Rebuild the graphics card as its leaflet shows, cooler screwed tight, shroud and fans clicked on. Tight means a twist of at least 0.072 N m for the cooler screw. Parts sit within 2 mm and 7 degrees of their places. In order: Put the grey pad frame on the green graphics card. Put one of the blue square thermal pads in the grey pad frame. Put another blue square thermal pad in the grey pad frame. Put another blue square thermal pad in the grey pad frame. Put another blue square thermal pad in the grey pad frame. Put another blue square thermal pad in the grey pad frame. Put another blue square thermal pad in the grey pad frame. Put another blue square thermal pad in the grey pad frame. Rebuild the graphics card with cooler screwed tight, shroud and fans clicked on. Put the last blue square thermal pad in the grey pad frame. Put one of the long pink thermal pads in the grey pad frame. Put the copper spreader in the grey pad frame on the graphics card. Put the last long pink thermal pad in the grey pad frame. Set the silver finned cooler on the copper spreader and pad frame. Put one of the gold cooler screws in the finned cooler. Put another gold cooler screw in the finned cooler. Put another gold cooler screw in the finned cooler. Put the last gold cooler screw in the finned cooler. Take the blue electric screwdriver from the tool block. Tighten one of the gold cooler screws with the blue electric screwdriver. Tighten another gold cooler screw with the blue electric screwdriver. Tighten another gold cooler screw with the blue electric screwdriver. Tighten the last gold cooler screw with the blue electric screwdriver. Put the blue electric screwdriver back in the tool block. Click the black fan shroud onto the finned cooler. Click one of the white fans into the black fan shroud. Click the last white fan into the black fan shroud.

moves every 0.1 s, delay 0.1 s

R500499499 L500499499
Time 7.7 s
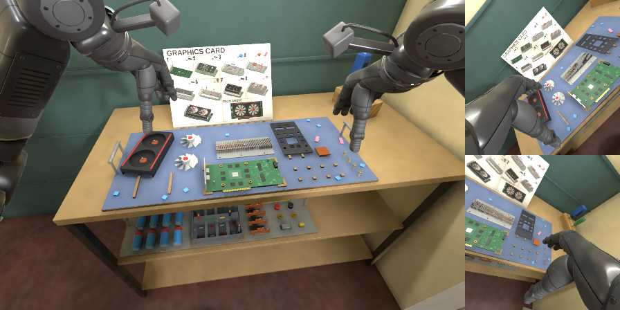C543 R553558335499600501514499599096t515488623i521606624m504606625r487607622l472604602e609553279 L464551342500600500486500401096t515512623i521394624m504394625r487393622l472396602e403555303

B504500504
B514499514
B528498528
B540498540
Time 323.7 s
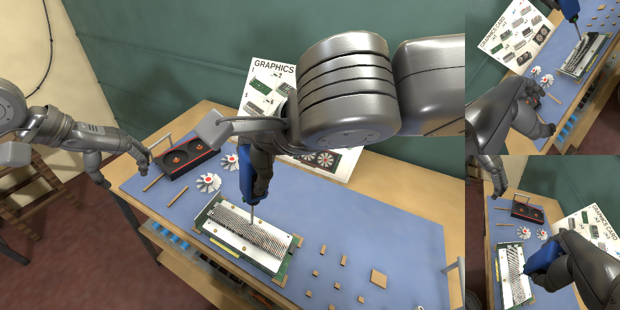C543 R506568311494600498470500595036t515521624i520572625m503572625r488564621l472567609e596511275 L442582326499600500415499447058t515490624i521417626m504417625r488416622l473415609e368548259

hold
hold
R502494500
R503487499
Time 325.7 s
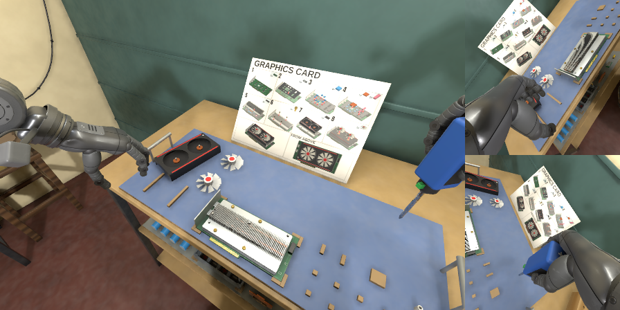C543 R584553307493600499490500600036t515521624i520572625m503573625r488564621l472567609e635537227 L442582326499600500415499447058t515490624i521417626m504417625r488416622l473415609e367548259

R563497506500504499500
R562498507500504500500
R562498509500505500500
R562497510500505499500
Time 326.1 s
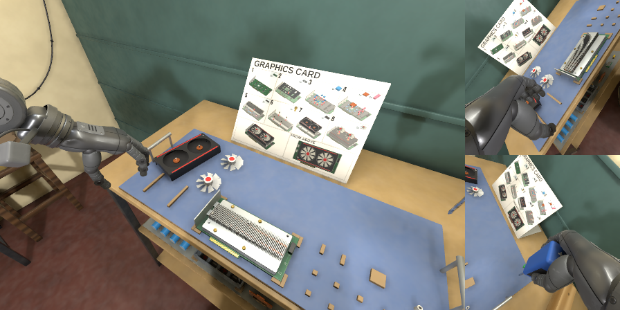C543 R609553310493600499496500600036t515521624i520572625m503573625r488564621l472567609e637542221 L442582326499600500415499447058t515490624i521417626m504417625r488416622l473415609e367548260

R562497511500505499500e499498498
R561498512501505500500
R561498514501505500500
R561498515500505499500
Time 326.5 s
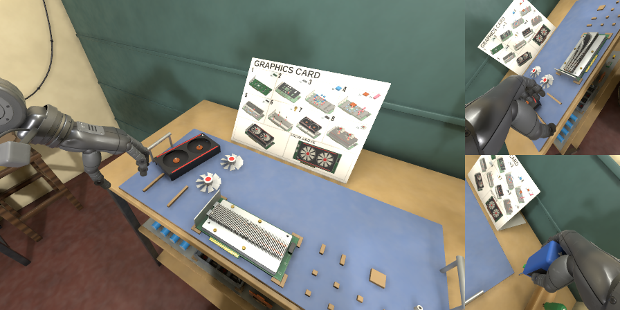C543 R634553315492600500503500600036t514521624i520572625m503573625r488564621l472567609e636541222 L442582326499600500415499447058t515490624i521417626m504417625r488416622l473415609e367548260

R560498517500504499500
R560498517500504499500
R559500515501505499500
R556502511501505499500
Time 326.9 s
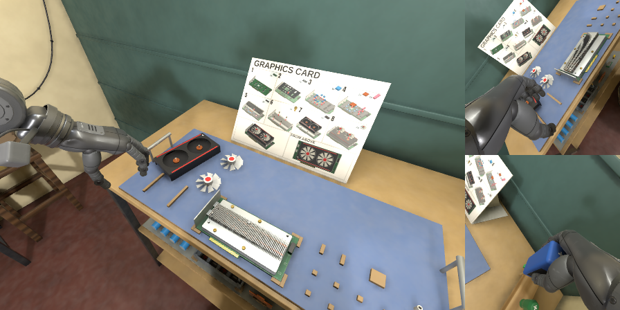C543 R658553321492600500509501600036t514521624i520572625m503573625r488564621l472567609e634537232 L442582326499600500415499447058t515490624i521417626m504417625r488416622l473415609e367548259

R546511507500504499500
R532520505500503499500e494498517
R517522503
R506516501
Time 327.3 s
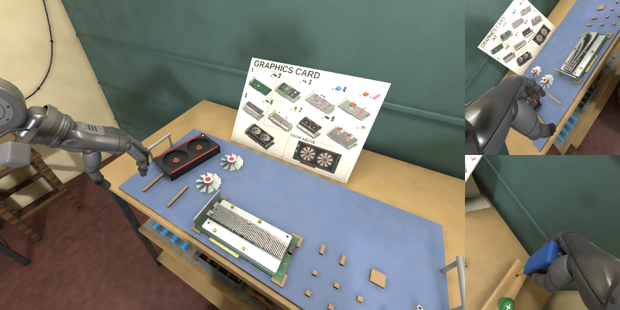C543 R673561323492600500513501599036t514521624i520572625m503573625r488564621l472567609e632536240 L442582326499600500415499447058t515490624i521417626m504417625r488416622l473415609e367548259

R500508499
R498501499
Rt501535488m501486495r501500500
hold
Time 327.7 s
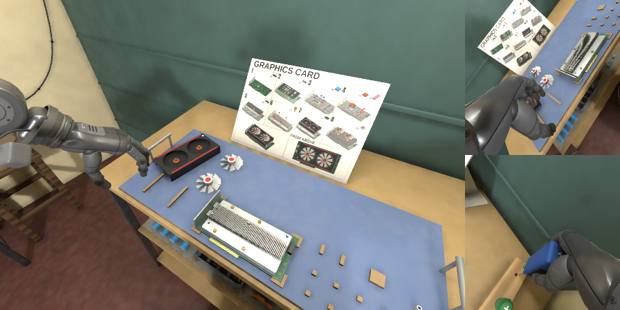C543 R673564324493600500513500599036t514521624i521571625m504573625r488564621l472567609e633538240 L442582326499600500415499447058t515490624i521417626m504417625r488416622l473415609e367548259

hold
hold
hold
R498496499
R497496499t503535488
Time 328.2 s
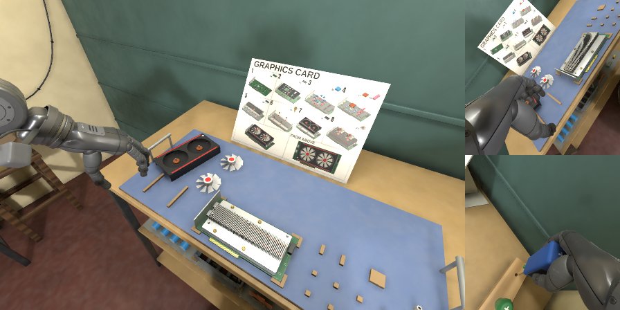C543 R673564324493600500513500599036t513521624i521571625m504573625r488565621l472567609e633538240 L442582326499600500415499447058t515490624i521417626m504417625r488416622l473415609e367548260

hold
hold
hold
R499500500
R500504500501500501500t504535488
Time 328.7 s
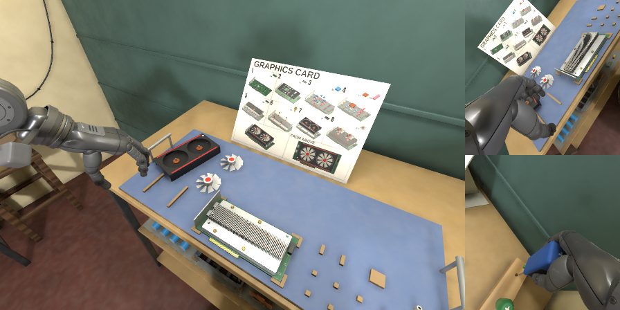C543 R673564324493600501513500599036t513521624i521571625m504573625r488565621l472567609e633538239 L442582326499600500415499447058t515490624i521417626m504417625r488416622l473415609e367548260

R500508500
R501511500
R500514500501500500500
R499518499
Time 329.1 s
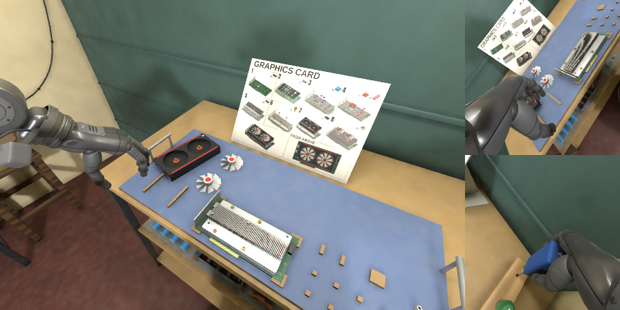C543 R673569324492600501513500599036t514521624i521571625m504573625r488564621l472567609e633540239 L442582326499600500415499447058t515490624i521417626m504417625r488416622l473415609e367548259

R498521499
R498523499
R498524499
R499522499
